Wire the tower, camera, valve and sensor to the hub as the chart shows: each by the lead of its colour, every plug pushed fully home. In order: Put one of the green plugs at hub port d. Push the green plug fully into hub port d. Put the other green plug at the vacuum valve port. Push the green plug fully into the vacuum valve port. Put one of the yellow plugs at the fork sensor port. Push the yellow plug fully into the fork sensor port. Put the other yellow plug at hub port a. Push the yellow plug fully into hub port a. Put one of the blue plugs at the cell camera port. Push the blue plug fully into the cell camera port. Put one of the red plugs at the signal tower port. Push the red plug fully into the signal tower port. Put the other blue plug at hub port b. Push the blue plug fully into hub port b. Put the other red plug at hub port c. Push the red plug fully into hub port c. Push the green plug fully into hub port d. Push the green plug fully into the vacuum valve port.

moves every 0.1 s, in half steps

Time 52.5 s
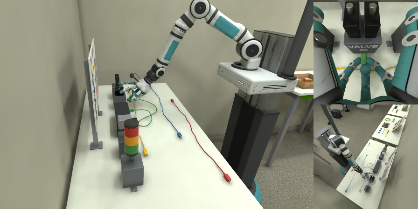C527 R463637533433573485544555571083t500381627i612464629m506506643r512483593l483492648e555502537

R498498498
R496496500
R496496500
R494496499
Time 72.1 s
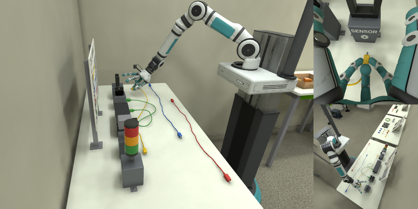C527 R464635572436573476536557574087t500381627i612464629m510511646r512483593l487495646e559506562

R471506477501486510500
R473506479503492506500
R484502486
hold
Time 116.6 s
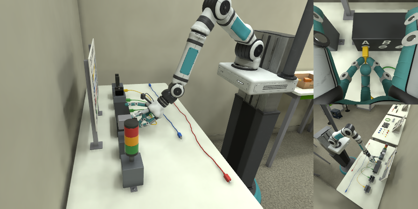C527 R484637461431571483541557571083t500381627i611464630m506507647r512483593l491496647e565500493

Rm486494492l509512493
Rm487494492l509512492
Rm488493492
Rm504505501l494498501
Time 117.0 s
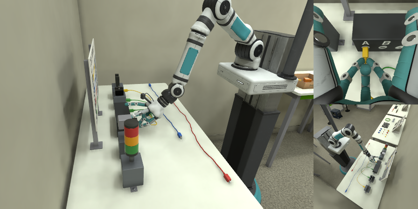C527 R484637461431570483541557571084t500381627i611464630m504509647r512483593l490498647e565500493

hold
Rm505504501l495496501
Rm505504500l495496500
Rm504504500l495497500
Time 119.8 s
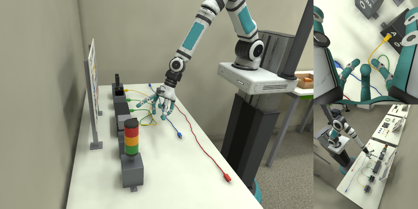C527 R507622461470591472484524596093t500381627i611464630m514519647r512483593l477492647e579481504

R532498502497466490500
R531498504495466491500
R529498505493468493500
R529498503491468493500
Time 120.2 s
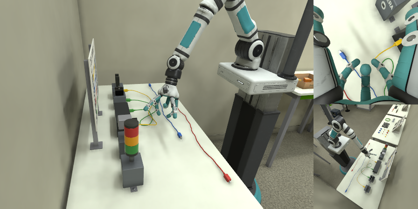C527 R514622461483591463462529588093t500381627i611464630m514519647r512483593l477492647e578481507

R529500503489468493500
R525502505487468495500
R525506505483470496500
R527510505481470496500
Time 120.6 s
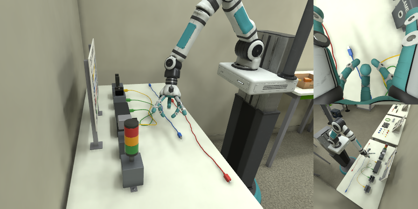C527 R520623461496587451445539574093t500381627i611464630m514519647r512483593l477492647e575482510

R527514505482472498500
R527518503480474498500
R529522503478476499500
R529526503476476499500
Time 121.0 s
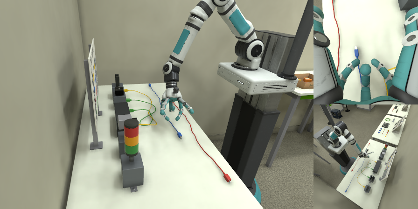C527 R526627461508579439432549555093t500381627i611464630m514519647r512483593l477492647e569487512

R530532503476480501500
R532536502478484501500
R532540502487490495500
R526538501497494492500
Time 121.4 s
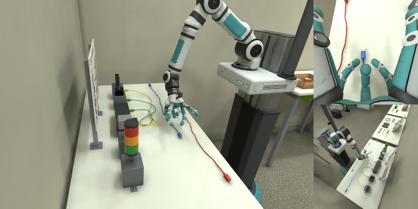C527 R532635461516571431428556541093t500381627i611464630m514519647r512483593l477492647e561496514

R516522500
R508506501
hold
hold
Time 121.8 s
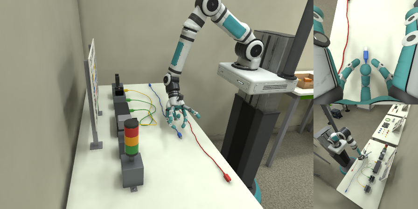C527 R534637461517571431429557541093t500381627i611464630m514519647r512483593l477492647e560498513

Rt500508507m497495500l494498499
Rt500519514
Rt500519513m496494499
Rt500514509m495493498l493498500
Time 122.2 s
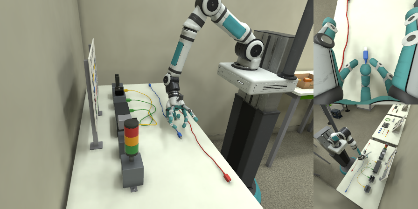C527 R534637461517571431429557541077t500398640i611464630m510514647r512483593l472491646e560498513

Rt500507505m495493497l492498500
Rt500504503m495493497l492497501
Rt500501502m495493497l493498501
Rm495493496
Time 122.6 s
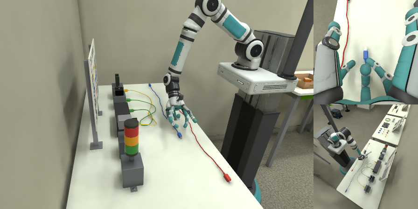C527 R534637461517571431429557541068t500403644i611464630m505506644r512483593l463488647e560498513

Rm495493496
Rt500501500m496494497
Rt500503501m497496498
Rt500504501
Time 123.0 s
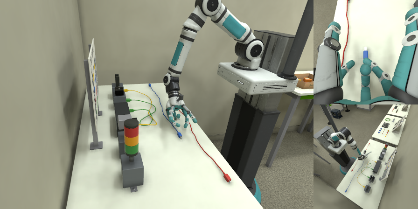C527 R534637461517571431429557541061t500405645i611464630m500500640r512483593l462488647e560498513

Rt500504501
R500502500502502496500
R498504496505504489500t500501500
R495506494506504485500
R493506493506502485500
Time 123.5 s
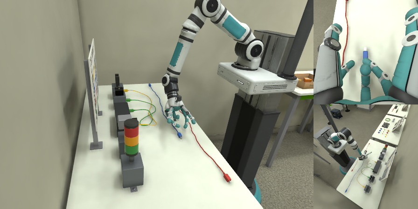C527 R533638460520571433434560544060t500408646i611464630m500499640r512483593l462488647e559500512

R493508493508504483500
R493508491508504481500
R493510491508504481500
R493510491508506481500
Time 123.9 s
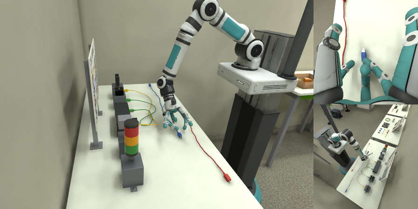C527 R531641458529572437443566550060t500408646i611464630m500499640r512483593l462488647e557504509

R493508491508506483500
R493508493508504483500
R495506494506502485500
R496506496505502489500
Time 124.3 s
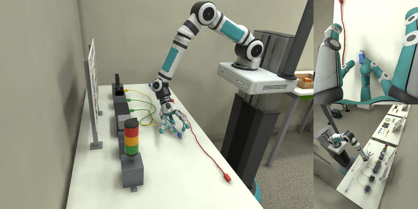C527 R530643456536572440454569555060t500407646i611464630m500499640r512483593l462488647e555508507

R498502498501502494500
hold
hold
hold
R502504502
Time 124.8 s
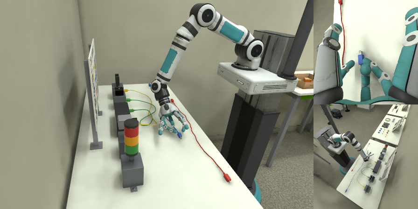C527 R530643455537571440456570556060t500407646i611464630m500499640r512483593l462488647e554510507

R502510500
R504512500
R504510500
R504508502
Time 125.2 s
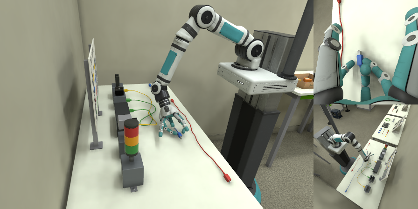C527 R530646455537571440456570556060t500408646i611464630m500499640r512483593l462488647e553511506

R504506504
R504504504
hold
hold
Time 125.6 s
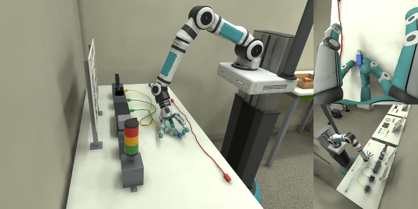C527 R531647455537571440456570556060t500407646i611464630m500499640r512483593l462488647e553512506

hold
Rl505502502
hold
Rl506502502
Rl506501501
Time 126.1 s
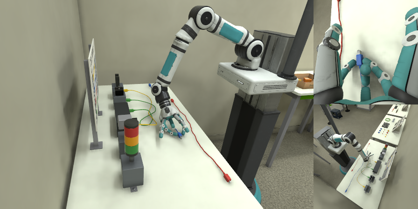C527 R531647455537571440456570556060t500408646i611464630m500499640r512483593l466489649e553512506

Rl506501501
Rl507502500
Rl507503500
Rl508503499
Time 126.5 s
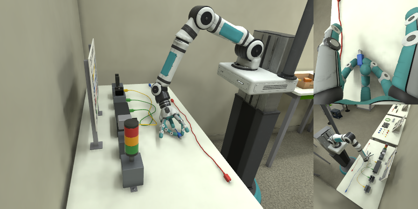C527 R531647455537571440456570556060t500407646i611464630m500499640r512483593l473491650e553512506

Rl509503498
Rm499500499l510504497
hold
Rt500498499m496500497
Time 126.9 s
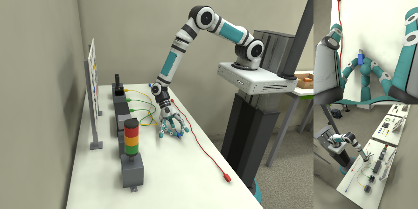C527 R531647455537571440456570556061t500408646i611464630m502500640r512483593l475492650e553512506

Rt500496499m494500497
R500492502t500496499m492499496
R502486502
R502480502
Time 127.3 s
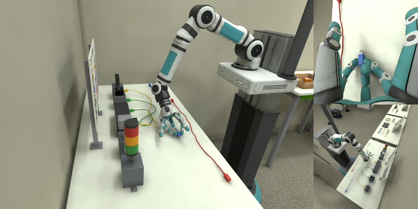C527 R531645455537571440456570556063t500403644i611464630m500502641r512483593l475492650e553511506

R502476502
R500472502
R500472502
R502474504
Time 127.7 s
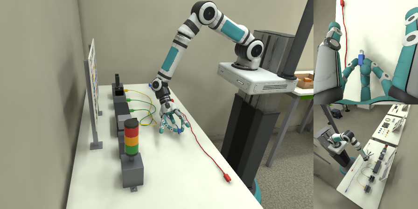C527 R530640455537571440456570556064t500403644i611464630m500502641r512483593l475492650e555507507

R502476504
R502478502
R500482502
R500488502
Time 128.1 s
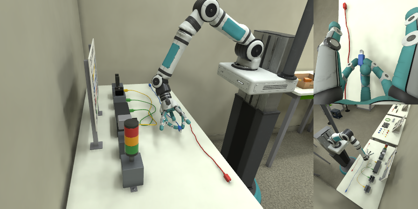C527 R531636455537571440456570556064t500403644i611464630m500502641r512483593l475492650e557504508

hold
hold
hold
R502498502m496491492l501500498
Rm496489491l499500498
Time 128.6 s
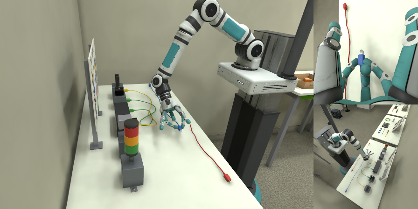C527 R530636455537571440456570556063t500403644i611464630m500501640r512483593l474492650e557504508

Rm496489491l498500499
Rm494491491l502501498
Rm493495492
Rm493500495l504501498
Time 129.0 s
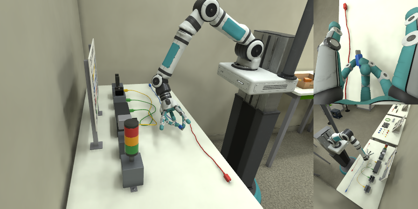C527 R531636455537571440456570556070t500403645i611464630m496489630r512483593l471491649e557504508

hold
hold
hold
hold
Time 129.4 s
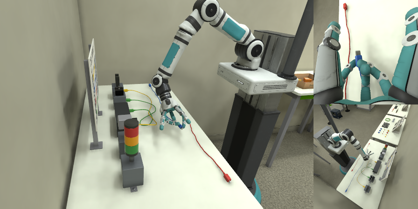C527 R531636455537571440456570556071t500403644i611464630m492489627r512483593l469492649e557504508

hold
hold
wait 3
Rt500504501m505506508
Rt500492494i491503507m506508509
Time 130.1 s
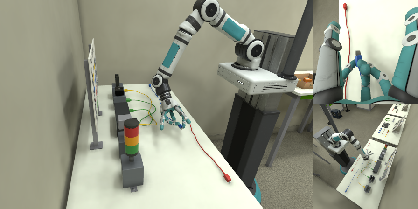C527 R531636455537571440456570556070t500404645i611464630m493490628r512483593l469492649e557504508

Rt500489492i488504509m506509509
Rt500486490m505510508
Rt500486490i490503507m502509507
Rt500487490i491503506m498505504l502501499
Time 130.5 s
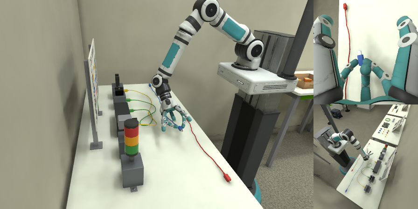C527 R531636455537571440456570556072t500390635i600468638m501501639r512483593l473492648e557504508

Ri491503506m496498498l501501499
Rt500493494i491503505m497493495
Ri492503504
Ri494502503m499495496
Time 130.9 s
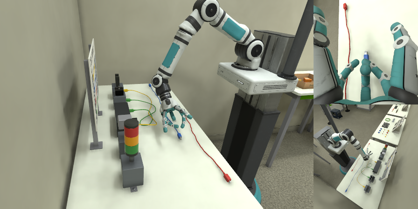C527 R531636455537571440456570556080t500379627i589471645m497498637r512483593l474493647e557504508

Rt500496496
Rt500496496
hold
Rt500518515i508497496m503503505l495497499
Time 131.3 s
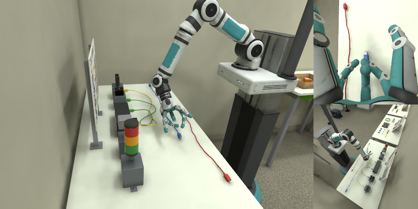C527 R531636455537571440456570556085t500375623i586472646m497496635r512483593l474493647e557504508

Rt500520517i512496494
Rt500520516i513496493l495497499
Rt500514509i511496493m501502501l493497500
Ri509497493l492497500
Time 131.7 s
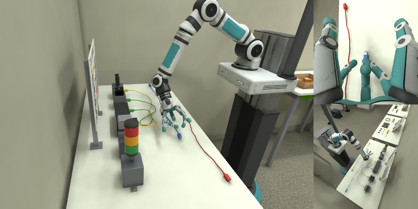C527 R531636455537571440456570556067t500397641i599468640m499499639r512483593l468490646e557504508

Ri509497493l493498500
Ri509497493
Ri508497493
hold
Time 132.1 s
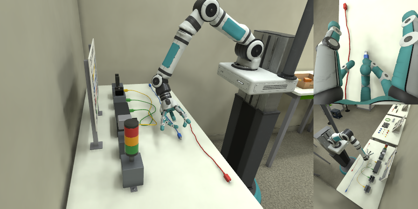C527 R531636455537571440456570556063t500402644i609464632m500499639r512483593l462488646e557504508

hold
R500504502500502500500i501500499
R500512502t500502500
R500518500500504500500t500503501
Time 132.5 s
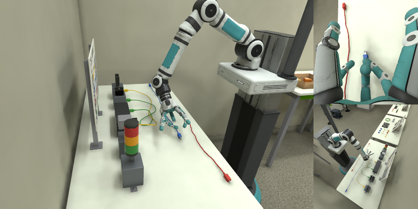C527 R530637455537571440457570557063t500403644i611464630m500499639r512483593l462488646e557505507

R500520498500506500500t500504501
R500520498
R498520500500504500500
R498518500500504500500
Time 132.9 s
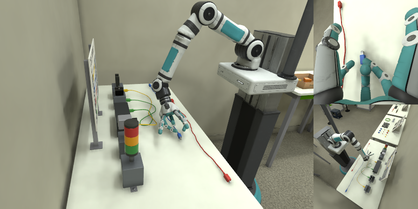C527 R530642454535571439459570558060t500407645i611464630m500499639r512483593l462488646e555508507

R500514500500504502500
R504514500
R506514501
R504512502
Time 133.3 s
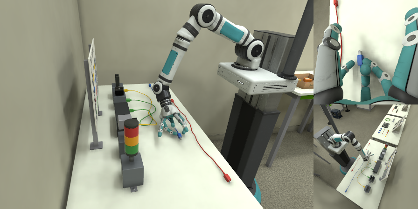C527 R530646454533571438459570559060t500407645i611464630m500499639r512483593l462488646e554510506

R504506502
R506504503
hold
hold
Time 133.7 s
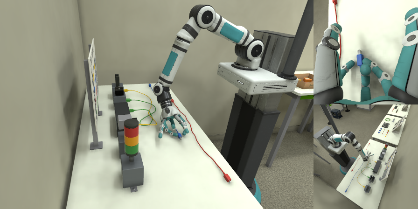C527 R531647454533571438459570559060t500407645i611464630m500499639r512483593l462488646e553511506

R502498502
hold
hold
Rl504501500
Rl505502501
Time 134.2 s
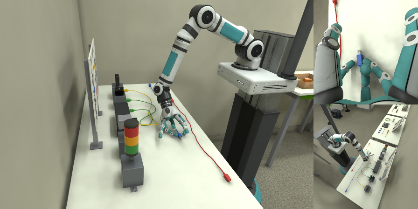C527 R531647454533571438459570559060t500407645i611464630m500499639r512483593l463488646e553511506

Rl505502501
Rl505502501
Rl506502501
Rl506502501
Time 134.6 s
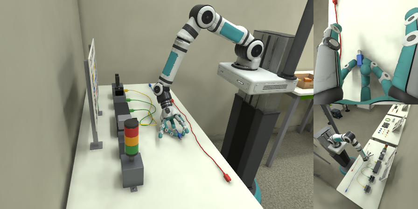C527 R531647454533571438459570559060t500407645i611464630m500499639r512483593l469490648e553511506

Rl506502501
Rl506502501
Rl506502500
Rl506502500
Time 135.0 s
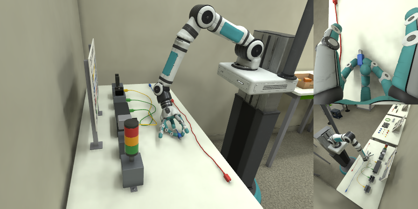C527 R531647454533571438459570559060t500407645i611464630m500500640r512483593l473491650e553511506

R500500502m499499500l506502500
Rm498499500
Rt500498500m496498500l505504500
Rt500497499m495498499l505505500
